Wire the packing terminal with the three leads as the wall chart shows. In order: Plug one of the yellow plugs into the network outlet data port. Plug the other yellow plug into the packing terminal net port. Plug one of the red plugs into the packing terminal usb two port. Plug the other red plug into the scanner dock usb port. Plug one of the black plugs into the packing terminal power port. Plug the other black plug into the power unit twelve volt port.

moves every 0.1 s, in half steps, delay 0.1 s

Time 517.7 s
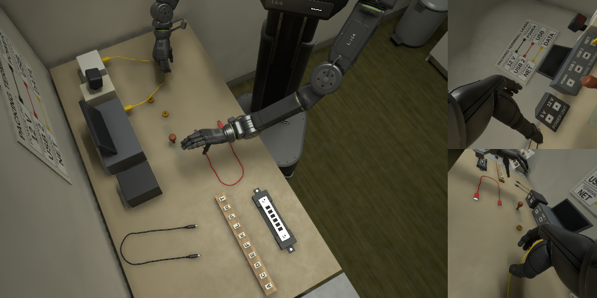C565 R450773472512599498488500401037t513514605i520564606m505564605r492534555l482532550e485689544 L477764377433562459569573499081t513510603i518411604m503410605r489410602l476412586e581711410

R527502518500456500500e523530491
R526504519500456500500e520528490
R525504518500456500500e516528488
R525504518500456500500e513528487
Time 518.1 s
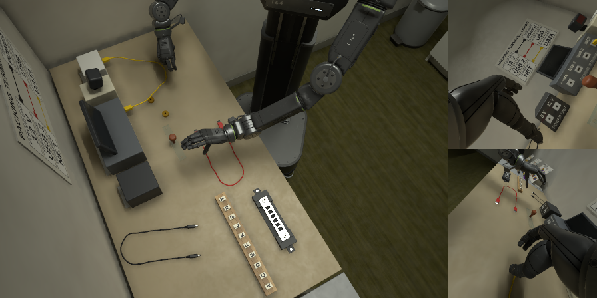C565 R454773475512599501509500400037t513514605i520564606m505564605r492534555l482532550e489693543 L477764377433562459569573499081t513510603i518411604m503410605r489410602l476412586e581710410

R525504518500456500500e511528487
R526506519502456499500e509526488
R526506519502456499500
R524504521502456499500
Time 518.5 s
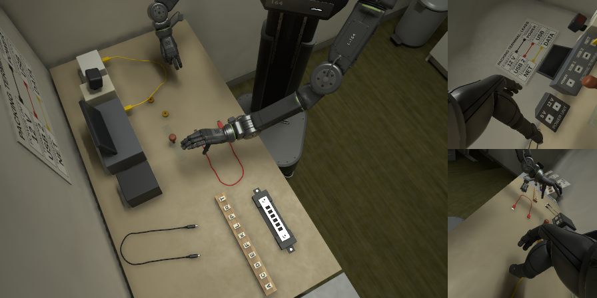C565 R457774478512599504532500405037t513514605i520564606m505564605r492534555l482532550e490697541 L477764377433562459569573499081t513510603i518411604m503410605r489410602l476412586e581711410

R525504518500456500500
R525504518500456500500
R525506518499456498500
R525506518501456497500e465484496
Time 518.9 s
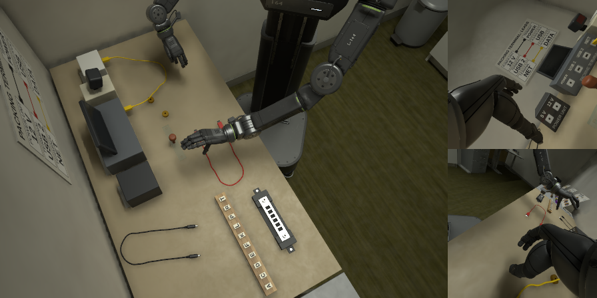C565 R461775481510599506553500415037t513514605i520564606m505564605r492534555l482532550e487696540 L477764377433562459569573499081t513510603i518411604m503410605r489410602l476412586e581711410

R525504518502456499500
R526504519502456499500
R526504519500456500500
R527504518500456500500
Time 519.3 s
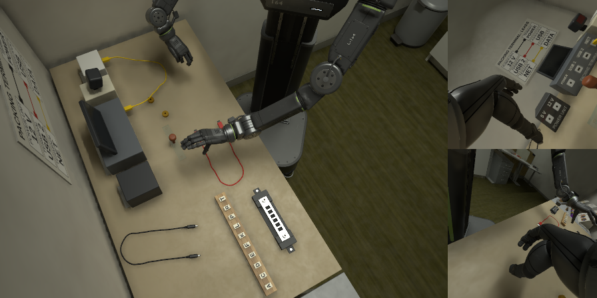C565 R465776484509599509574500433037t513514605i520564606m505564605r492534555l482532550e482694540 L477764377433562459569573499081t513510603i518411604m503410605r489410602l476412586e581710410

R526504517500456500500
R526504517500456500500
R526504517502456499500e460480492
R526506517502456499500e452472489
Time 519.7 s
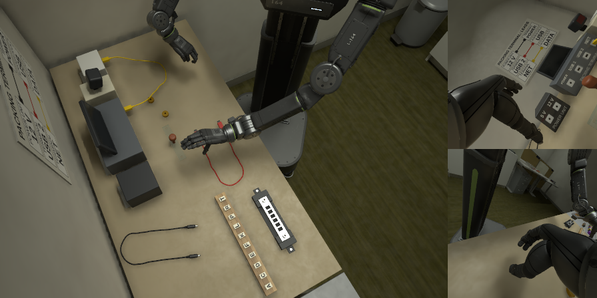C565 R468777486507599511586500449037t513514605i520564606m505564605r492534555l482532550e479692539 L477764377433562459569573499081t513510603i518411604m503410605r489410602l476412586e581711410

R527506518500456500500
R526506519500456500500
R527504518500456500500
R526504517500456500500
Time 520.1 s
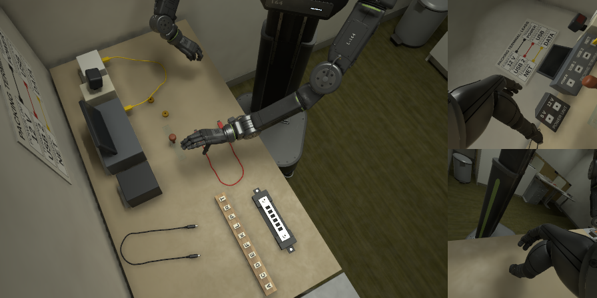C565 R472778489504599513596500471037t513514605i520564606m505564605r492534555l482532550e473689538 L477764377433562459569573499081t513510603i518411604m503410605r489410602l476412586e580710411

R526504517500458500500e460482484
R525504518502460499500e452478478
R524504516502462499500
R520504514502468499500
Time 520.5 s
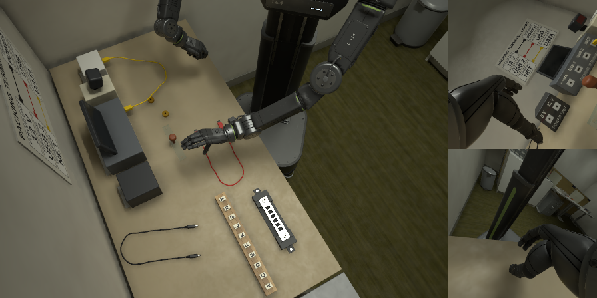C565 R475779491501599514600500494037t513514605i520564606m505564605r492534555l482532550e467686535 L477764377433562459569573499081t513510603i518411604m503410605r489410602l476412586e580710411

R516502511500476500500
R511502510500486500500
R506500506500492500500
hold
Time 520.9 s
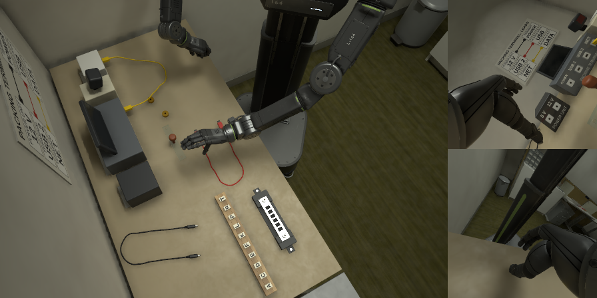C565 R477780493499599514600500506037t513514605i520564606m505564605r492534555l482532550e465685534 L477764377433562459569573499081t513510603i518411604m503410605r489410602l476412586e580710411

hold
hold
hold
B501500501
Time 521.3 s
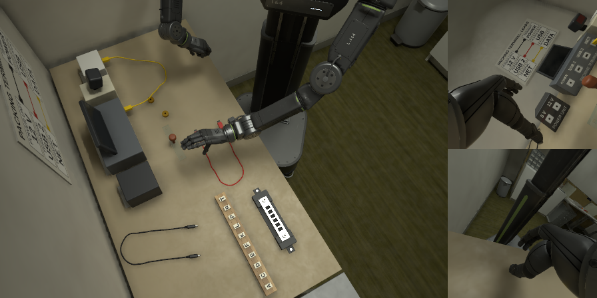C565 R477780493499599514600500507037t513514605i520564606m505564605r492534555l482532550e465686534 L477764377433562459569573499081t513510603i518411604m503410605r489410602l476412586e580710411

B506500507
B517500518
B529501530
B540501542
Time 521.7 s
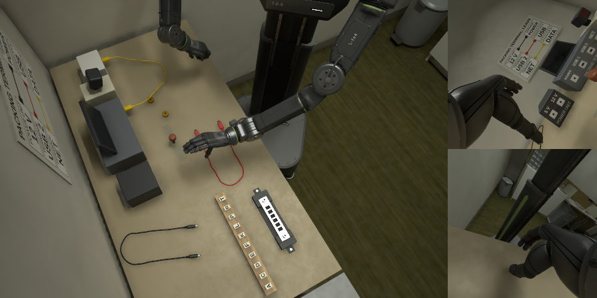C565 R475780480498599513599500514037t513514605i520564606m505564605r492534555l482532550e461686522 L483764364436562454569573503081t513510603i518411604m503410605r489410602l476412586e583710405

B549502551
B555503557
R504498500 B557503560
B557503560
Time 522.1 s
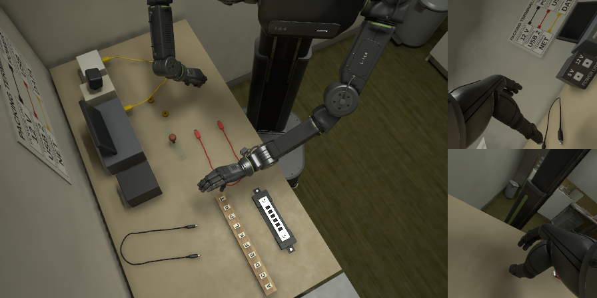C565 R474780440496599514595500530037t513514605i520564606m505564605r492534555l482532550e453686483 L501765327445562445567573515081t513510603i518411604m503410605r489410602l476412586e592710387

B554503557
B548502550
B539501541
B528501530
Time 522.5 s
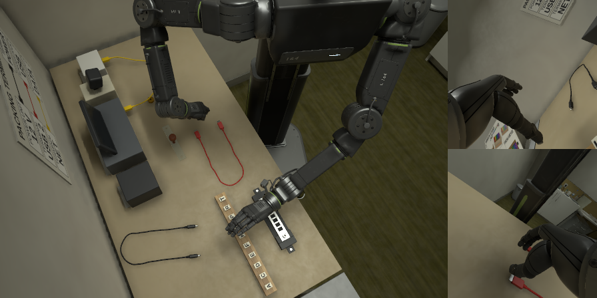C565 R477780412494599513591500542037t513514605i520564606m505564605r492534555l482532550e451685446 L518765303452562438565573523081t513510603i518411604m503410605r489410602l476412586e603710372

B516500517
hold
hold
hold
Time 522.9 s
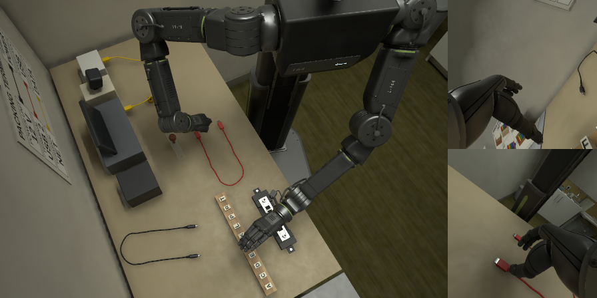C565 R478780406494599513589500545037t513514605i520564606m505564605r492534555l482532550e451685439 L523764298454562436564573525081t513510603i518411604m503410605r489410602l476412586e605711369

hold
hold
hold
hold
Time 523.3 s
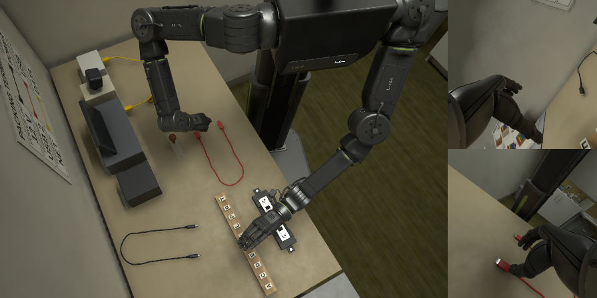C565 R479780406494599513589500545037t513514605i520564606m505564605r492534555l482532550e451686439 L523764298454562437564573525081t513510603i518411604m503410605r489410602l476412586e605710369

hold
R502504503
R501510502
R500520500497502499500
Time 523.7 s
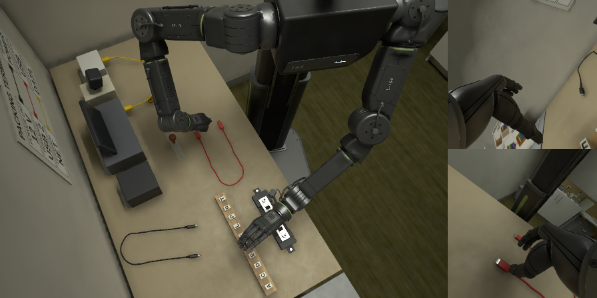C565 R478780406494599513589500545037t513514605i520564606m505564605r492534555l482532550e451686438 L523764298454562436564573525081t513510603i518411604m503410605r489410602l476412586e605710369

R500530500497504499500
R498538501496506498500
R498544501496506498500
R498546501495506499500
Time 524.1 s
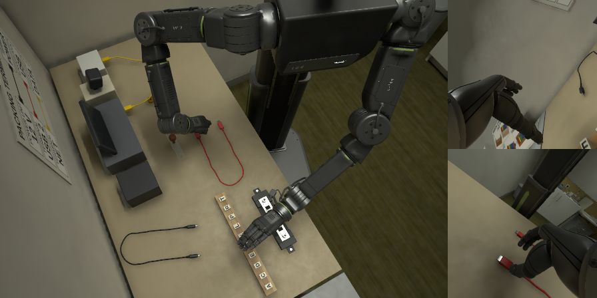C565 R478786406495599512590499543037t513514605i520564606m505564605r492534555l482532550e453690438 L523764298454562437564573525081t513510603i518411604m503410605r489410602l476412586e605710369

R498546501
R500544500
R502540499497502499500
R502534499
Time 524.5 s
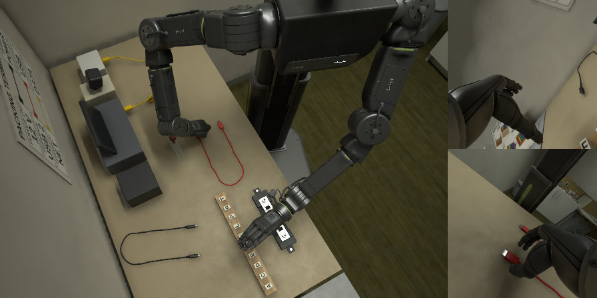C565 R478794405496599510591500541037t513514605i520564606m505564605r492534555l482532550e455695437 L523764298454562437564573525081t513510603i518411604m503410605r489410602l476412586e605710369

R500528500
R501518502
hold
hold
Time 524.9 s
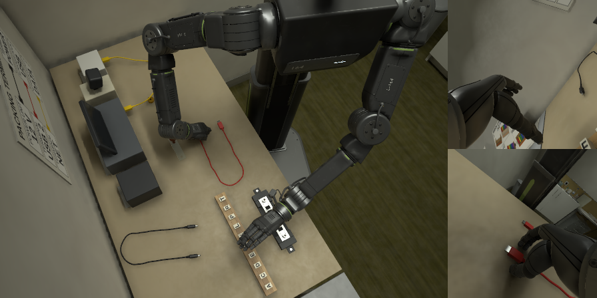C565 R478796405496599509591499540037t513514605i520564606m505564605r492534555l482532550e457697436 L523764298454562437564573525081t513510603i518411604m503410605r489410602l476412586e605710369

hold
Rt500501500m501500501
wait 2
R499502503
R498504504m500501502
R496504505t499501500
R497506507
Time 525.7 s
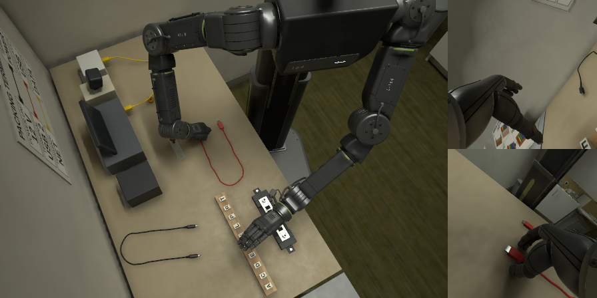C565 R478796405497600509591499540037t513514605i520564606m505564605r492534555l482532550e457697436 L523764298454562437564573525081t513510603i518411604m503410605r489410602l476412586e605710369

hold
hold
hold
Rt500506500i500494500m500495501
R498506504
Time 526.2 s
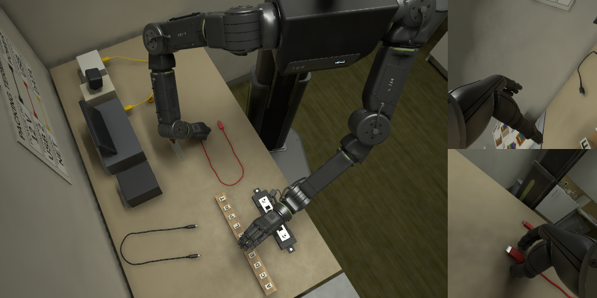C565 R478796405497600509591499540037t512515605i520564606m505564605r492534555l482532550e457697436 L523764298454562437564573525081t513510603i518411604m503410605r489410602l476412586e605710369

Ri500494500
Rt501506500i500494500m500495500
Rt501506500i500494500
Ri500494499m500495500
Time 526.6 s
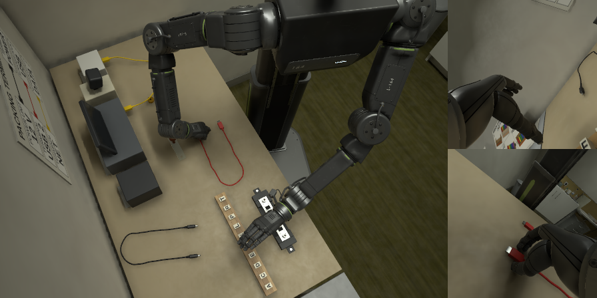C565 R478796406497600509591499541025t512520605i520555606m505560605r492534555l482532550e456697436 L523764298454562436564573525081t513510603i518411604m503410605r489410602l476412586e605710369

Rt501506500i500494500m500496501
Rt501506500i500495500m500496501
Rt501507499i500495500m500496500
Ri500497500m500495500
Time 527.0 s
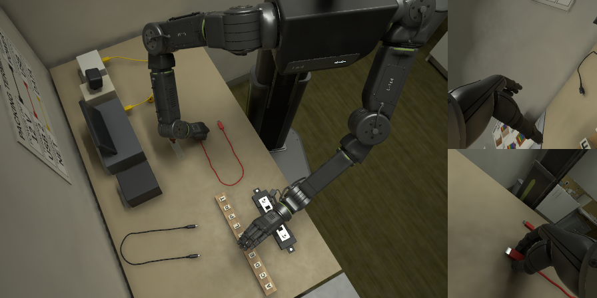C565 R477796405496600509591500541018t512522606i520549606m505555605r492534555l482532550e456697437 L523764298454562436564573525081t513510603i518411604m503410605r489410602l476412586e605710369

Rt501504499i500499499m500495500
Rm500496500
R502504503m500496500
Rt501505499m500501500
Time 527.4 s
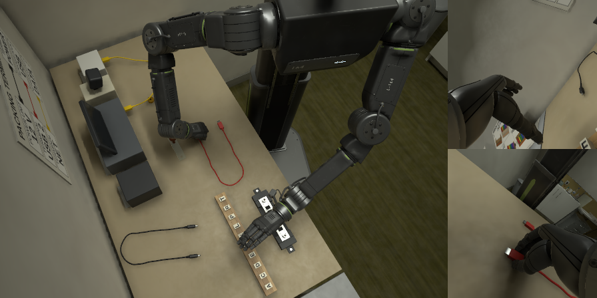C565 R477796405496600509591500541015t512522605i520549605m505550605r492534555l482532550e456697437 L523764298454562437564573525081t513510603i518411604m503410605r489410602l476412586e605710369

Rt501514497i499495499m500498499r500500499l500501499
R500502504t502522493i498491497m500494497r500500497l500500498
Rt503526491i498488496m500491496
Ri498488495l501500498
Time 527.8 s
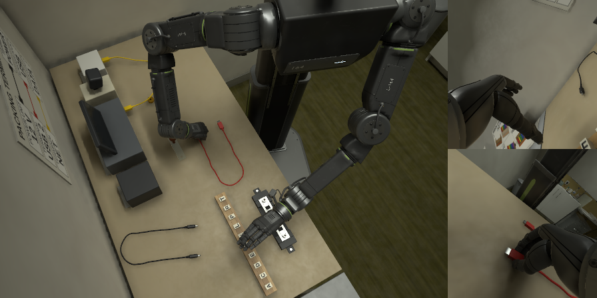C565 R477796405496600509591500541012t512525605i520549605m505550604r492534554l482533549e456697437 L523764298454562437564573525081t513510603i518411604m503410605r489410602l476412586e605710369

Rm499491496r500500498l501500498
Rr500500498
Rr500500498l500500498
hold
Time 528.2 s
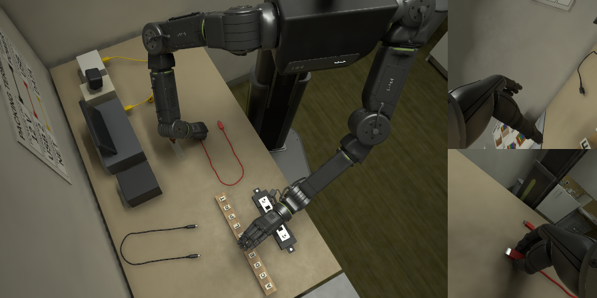C565 R477796406496600509591500541012t511525605i520548605m505550604r492533550l483533545e456697437 L523764298454562437564573525081t513510603i518411604m503410605r489410602l476412586e605710369

Rt504524491r500500498l500500498
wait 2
Rr500501498l500501499e487494487
Re466476462
Re446462434
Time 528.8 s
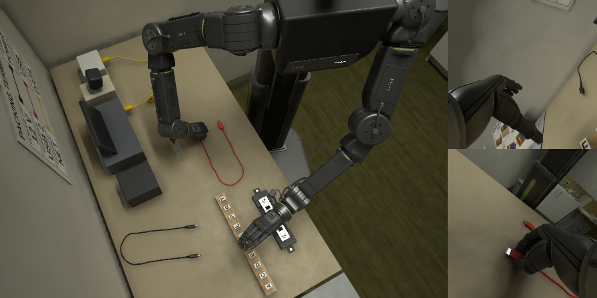C565 R477796406496600509591500540012t512525605i520548605m505550604r492534548l482533544e455695435 L523764298454562437564573525081t513510603i518411604m503410605r489410602l476412586e605710369

R502500503e440454417
Rt504524491r499501499l500501499e443454406
Re454460404
Re464466405
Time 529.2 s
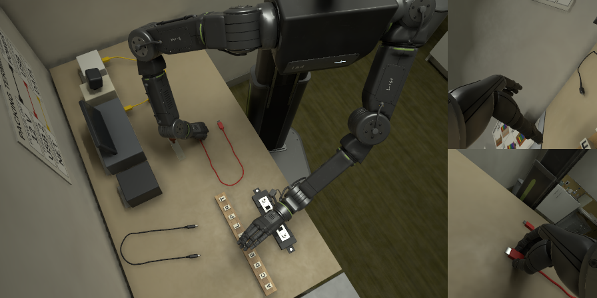C565 R478796406496600509591500541012t513525605i520548605m505550604r492535547l482534543e446688422 L523764298454562436564573525081t513510603i518411604m503410605r489410602l476412586e605710369

Re472472412
Re481478418
Re486482427
R498498504e491486442 L500498504
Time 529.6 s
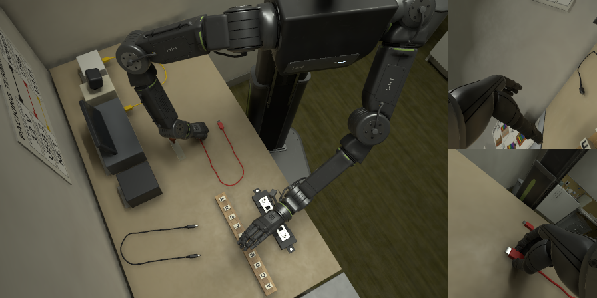C565 R478796406496600509591500541011t512525605i520548605m505550604r491535547l482535543e442684408 L523764298454562437564573525081t513510603i518411604m503410605r489410602l476412586e605710369

R498492504 L497496511500502500500
R499480505 L494496518500504500500
R499468505 L490496527501508502500
R498460508500496500500 L486496534501510502500
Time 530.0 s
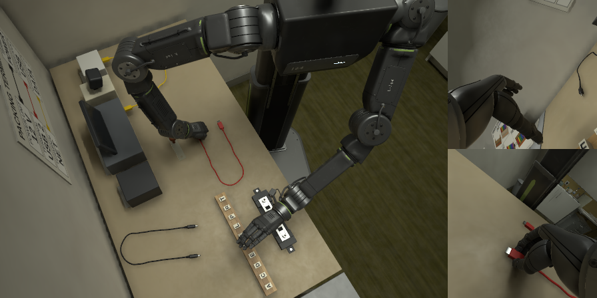C565 R477795406496600509591500540011t512525605i520548605m505550604r491535547l482535543e440681403 L522764300453562437564573524081t513510603i518411604m503410605r489410602l476412586e607711369

R495454515500492500500 L483498541503512501500
R488458519500488500500 L480498547503512501500
R484466524502484499500 L481498549503512501500
R479478527502480499500 L479496550501512502500
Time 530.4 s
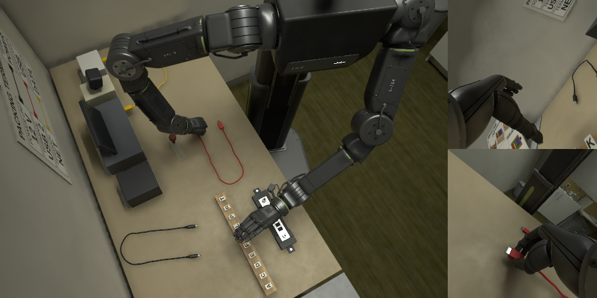C565 R475788408496600509589500545011t512525605i520548605m505550604r491535547l482535543e439674400 L518764307449563441565573521081t513510603i518411604m503410605r489410602l476412586e609712370

R476486533500476500500 L477496551503514501500
R472490535500472500500 L477498551503514501500e502506511
R472490538500468500500 L478498548503514501500
R469490537501464502500 L480498547503514501500
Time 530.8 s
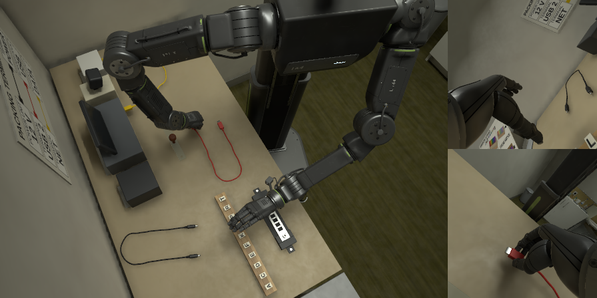C565 R471786413495600508582500557011t512525605i520548605m505550604r491535547l482535543e438671399 L515764314445564446567573517081t513510603i518411604m503410605r489410602l476412586e610713371

R467492538501460502500 L480498547503514501500
R465492540501460502500 L480498547503514501500
R464494538500458500500 L478498546503512501500
R463496536500458500500 L478498546501512502500
